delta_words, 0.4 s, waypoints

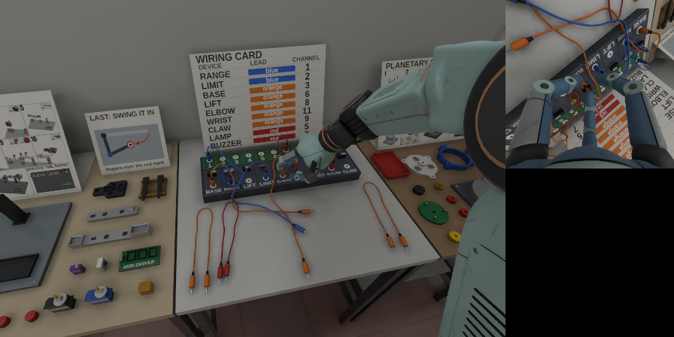R 99 480 465, -47 84 25, -55 -50 67, 26, tips 0 -21 146, 18 11 147, -18 10 147. Base. Camera 598, 0 72 70, 100 0 0

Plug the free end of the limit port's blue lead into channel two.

R left 6 down 8 near 32 tipnear 19 ccw 11 tipright 12 close 1t500500500i500500500m500500500
